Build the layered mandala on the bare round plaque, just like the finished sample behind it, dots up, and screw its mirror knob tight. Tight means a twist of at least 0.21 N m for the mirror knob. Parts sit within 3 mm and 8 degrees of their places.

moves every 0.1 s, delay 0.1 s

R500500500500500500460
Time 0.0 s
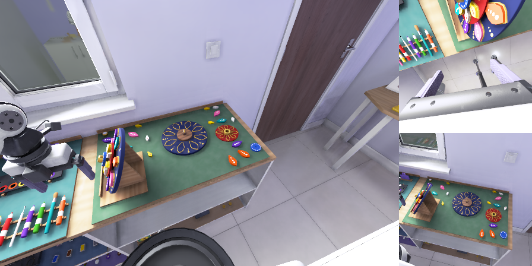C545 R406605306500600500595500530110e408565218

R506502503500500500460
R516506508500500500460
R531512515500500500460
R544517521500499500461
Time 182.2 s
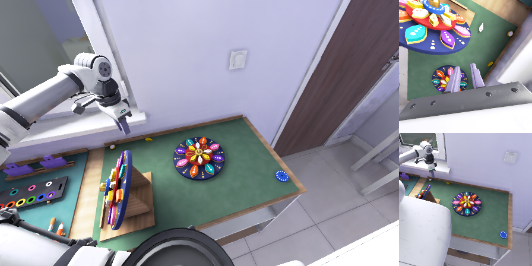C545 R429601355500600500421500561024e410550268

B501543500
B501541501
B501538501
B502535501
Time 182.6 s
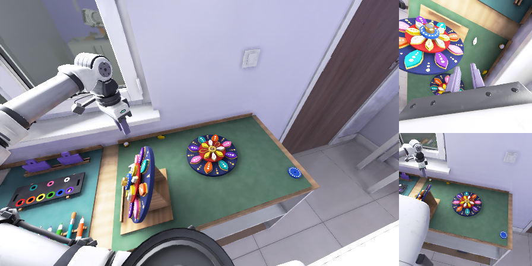C545 R429602355500600500421500561024e410550268

B502532500
B501529500
B500525500
B500521501
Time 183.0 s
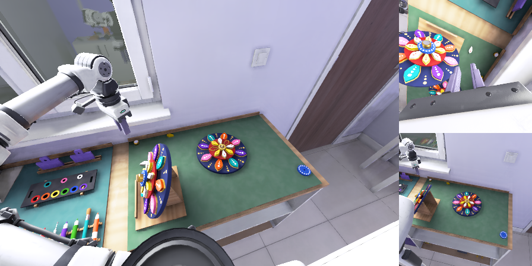C545 R429602355500600500421500561024e409550268

B501517500
B501513500
B501508500
B500504501
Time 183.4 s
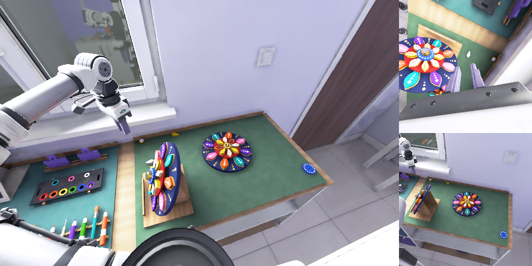C545 R429602355500600500421500561024e409549267

hold
hold
hold
R501510502500502499512
R502522505501504498500
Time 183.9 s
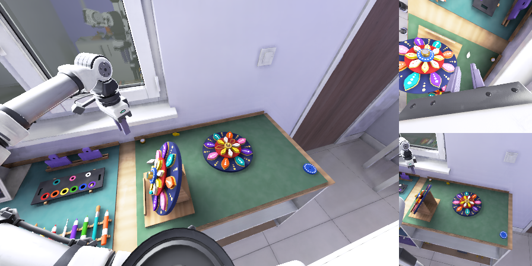C545 R429602355500600500421500561024e408550267

R503539508502508496500
R503550510503512495500
R504559512504517493500
R505561513506519493500
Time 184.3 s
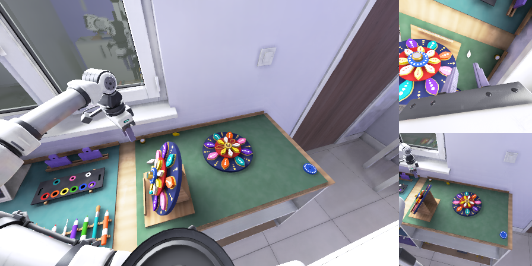C545 R430615358505600502427502569036e406558269

R505563514507520492500
R505562513507519493500
R505560512506517494500
R505554511505513495500
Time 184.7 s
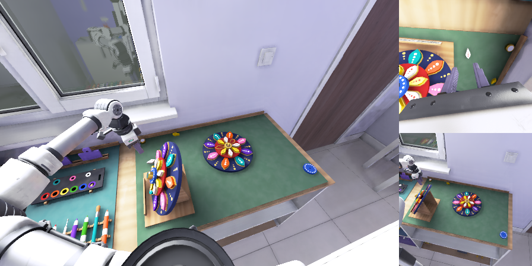C545 R433640363517598507448502586036e404577270

R504543508504508497500
R503530505
R502517502
R502508502
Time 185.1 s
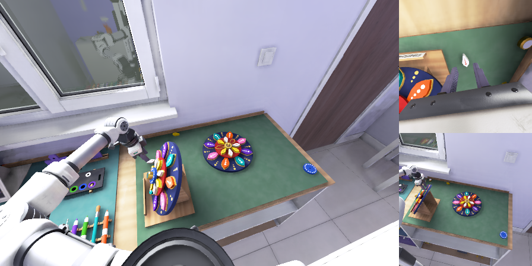C545 R435658366523597510460500592036e405588272

hold
hold
hold
hold
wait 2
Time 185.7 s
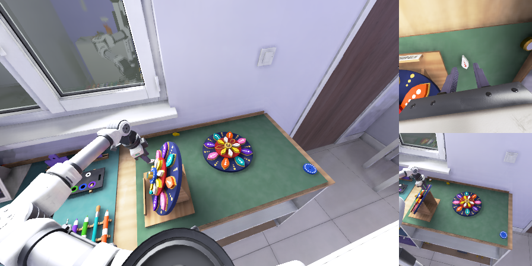C545 R435660367523597510460500592036e406590273

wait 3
R505508501500500500494
R509515502
R509519502
R505516502
R502511501
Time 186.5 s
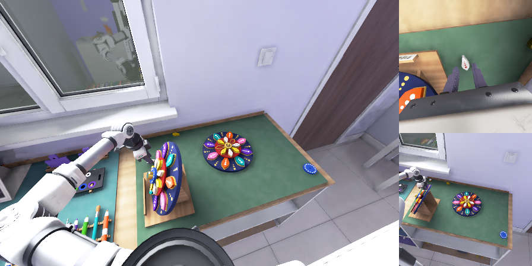C545 R438664367523597510460500592030e406592274

R501507501
hold
hold
hold
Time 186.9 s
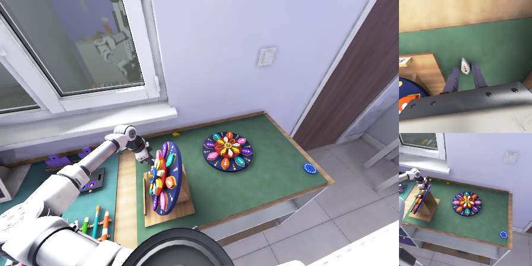C545 R438668368523597510460500592030e407593275

R500500500500500500480
hold
hold
hold
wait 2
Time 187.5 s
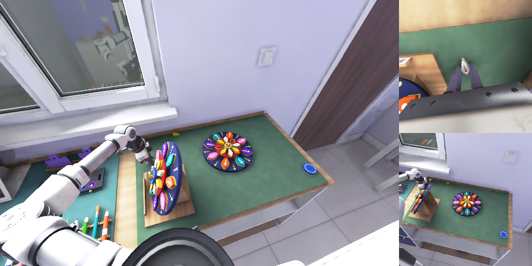C545 R438668368523597510460500592019e407593275

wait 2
R499493499
R497486498
R496480498
R496481498
